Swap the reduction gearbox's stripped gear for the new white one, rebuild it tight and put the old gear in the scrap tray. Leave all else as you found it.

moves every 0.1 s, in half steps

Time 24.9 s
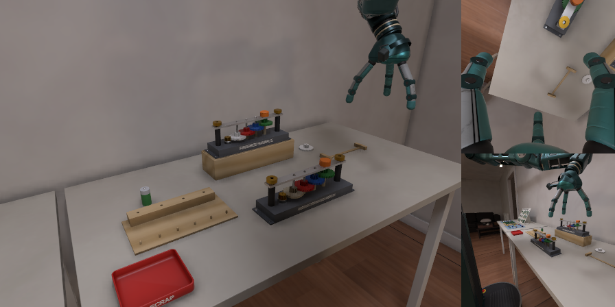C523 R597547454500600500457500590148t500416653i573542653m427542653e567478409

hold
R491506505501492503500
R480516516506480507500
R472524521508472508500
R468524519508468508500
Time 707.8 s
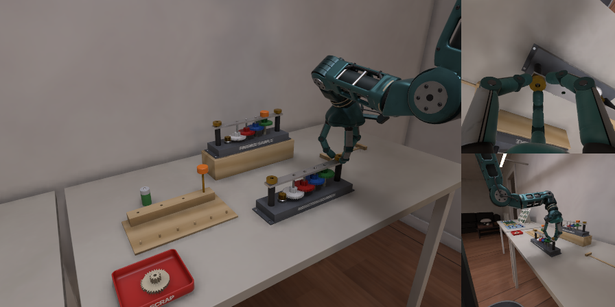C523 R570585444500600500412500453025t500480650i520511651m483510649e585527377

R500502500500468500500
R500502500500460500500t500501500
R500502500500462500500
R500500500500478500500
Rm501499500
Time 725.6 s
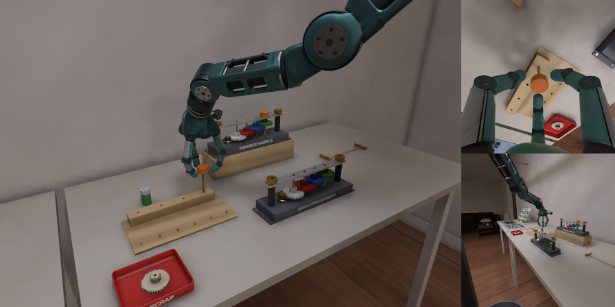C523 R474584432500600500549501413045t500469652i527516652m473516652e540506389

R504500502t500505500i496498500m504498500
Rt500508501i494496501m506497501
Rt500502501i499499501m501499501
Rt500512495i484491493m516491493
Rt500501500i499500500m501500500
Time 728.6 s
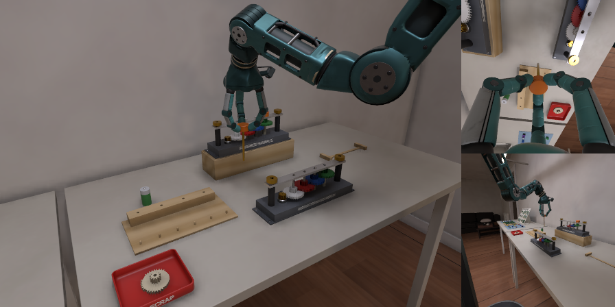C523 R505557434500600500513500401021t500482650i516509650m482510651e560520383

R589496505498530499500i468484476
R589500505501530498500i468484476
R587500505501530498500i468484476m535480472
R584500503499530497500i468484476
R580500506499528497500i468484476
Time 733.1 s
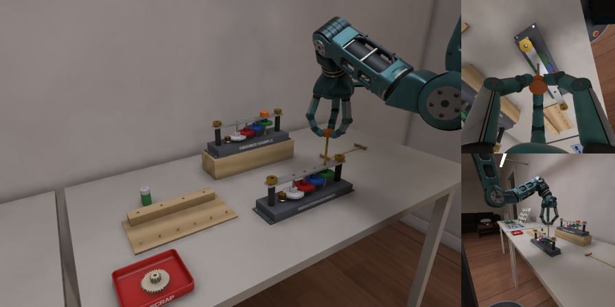C523 R558565437499600500450499413021t500482651i516509650m482510651e586528372

R500506500t499524486i468487477
R502506501t499524487i468487478m535479471
R502506501t499524487i468487478
R500504500t499524486i468487477
Rt499524486i468487478m535479470
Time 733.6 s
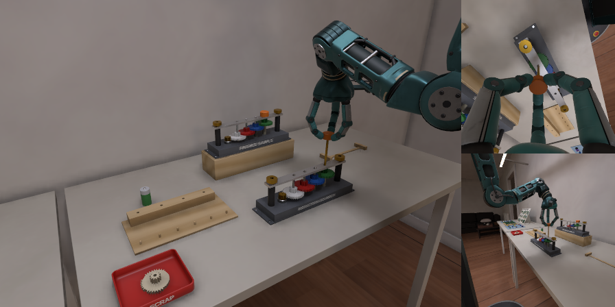C523 R558566437499600499450499414021t500482651i516509650m482510651e586528371

Rt499524486i468487478
Rt499524486i468487478
Rt499524486i468487478
R500502500t499524486i468487478
R501506498t499524486i468487478
R501508498t499524486i468487478
R500506500t499524486i468487478
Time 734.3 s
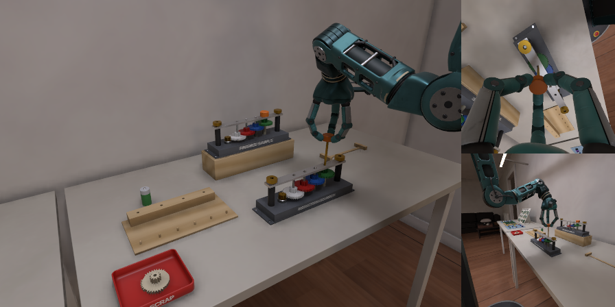C523 R558567437499600500450499413021t500482651i516509650m482510651e587528371

R500506500t499524486i468487478m535479471
R500508500t499524486i468487478
R500508500t499524486i468487478
R500508500t499524486i468487478m535479470
R500508500t499524486i468487478
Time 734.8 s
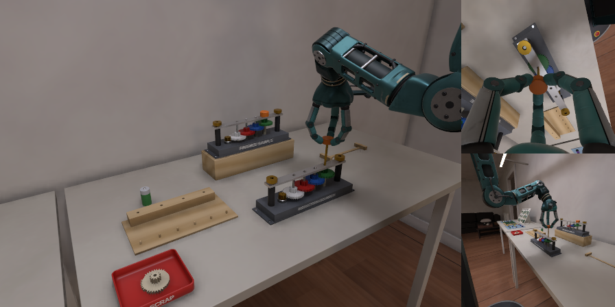C523 R558570437499600500450499414021t500482651i516509650m482510651e587528371

R500506500t499524486i468488478
R500506500t499524486i468488478
R500508500t499523486i468488478
Rt499523486i468488478
Rt499523486i468488478
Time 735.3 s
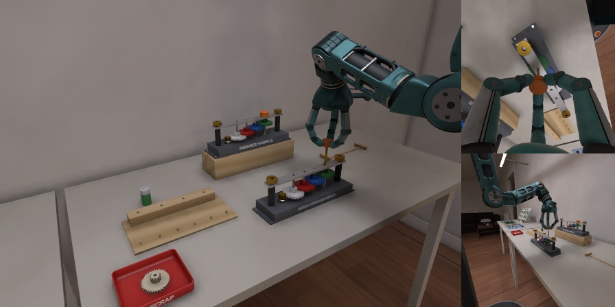C523 R558571437499600499450499413021t500482651i516509650m482510651e587528370

Rt499523487i468488479
Rt499523487i468488479
Rt499523487i468488479
R500506500t499523487i468488479
R500512500t499523487i468488479
R501514498t499523487i468488479
R501514498t499523487i468488479
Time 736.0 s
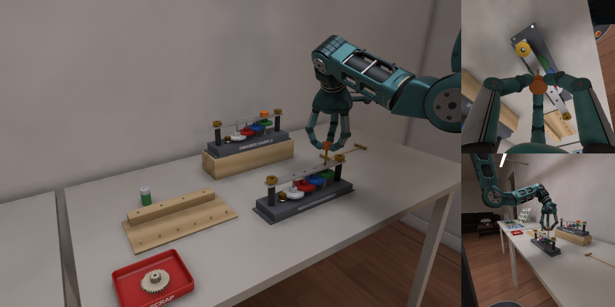C523 R558574437499600500450499414021t500482651i516509650m482510651e588528370

R500514500t499523487i468488479
R500516500t499523487i468488479
R500514500t499523487i468488479
R500512500t499523487i468488479
R500508500t499523487i468488479
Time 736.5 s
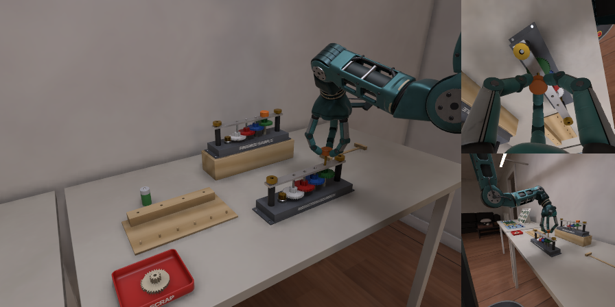C523 R558577437499600499450499413021t500482651i516509650m482510651e588529369

Rt499523487i468488479
Rt499523487i468488479
Rt499523487i468488479
Rt499523487i468489479
R500502500t499523487i468489479
R500506500t499523487i468489479
R500506500t499523487i468489479
R500506500t499523487i468489479
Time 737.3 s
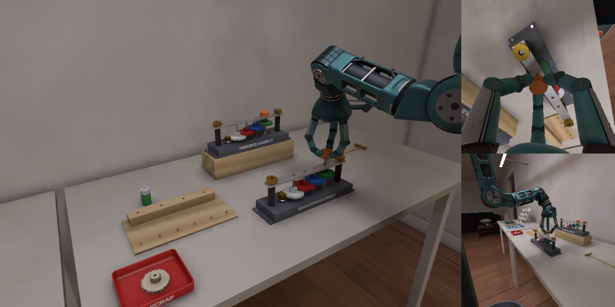C523 R558579437499600500450499414021t500482651i516509650m482510651e588529369

R500506500t499523487i468489479
R500506500t499523487i468489479
R500506500t499523487i468489479
R500506500t499523487i468489479
Rt499523487i468489479
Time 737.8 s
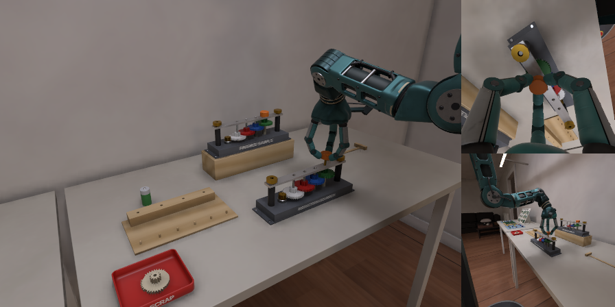C523 R558580437499600500450499414021t500482651i516509650m482510651e588529369

Rt499523487i468489479
Rt499523487i468489479
Rt499523487i468489479
Rt499523487i468489479
R500502500t499523487i468489479
R500506500t499523487i468489479
R500508500t499522487i468489480m535479470
R502508501t499522487i468489480m535479470
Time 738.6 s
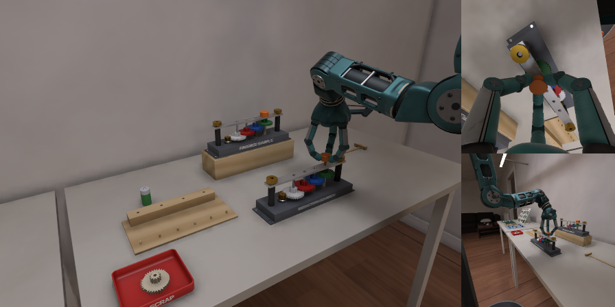C523 R558582437499600499450499413021t500482650i516509650m482510651e588529369

R502506501t499522488i468489480m535479470
R500506500t499522487i468489479
R500508500t499522487i468490479
R500508500t499522488i468490480
Rt499522488i468490480
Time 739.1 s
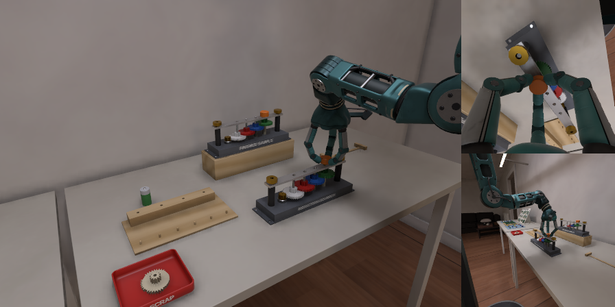C523 R558584437499600499450499414021t500482651i516509650m482510650e588529369

Rt499522488i468490480m535479470
Rt499522488i468490480
Rt499522487i468490479m535479469
Rt499522487i468490479
R500502500t499522488i468490480m535479470
Rt499522488i468490480
R500502500t499522488i468490480
R500504500t499522488i468490480
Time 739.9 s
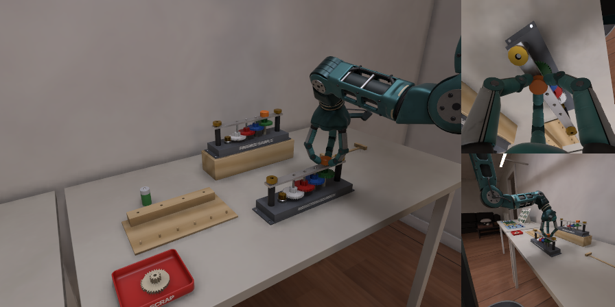C523 R558584437499600500450499414021t500482651i516509650m483510650e588529369

R500504500t498522488i468490480
R500504500t498522488i468490480
Rt498522487i468490480
Rt498522487i468490480
Rt498522487i468490480
Rt498522487i468490480
Rt499517491i475492486m528483480
Rt500506498i491497497m511494495
Rt500499500i500500501m500500501
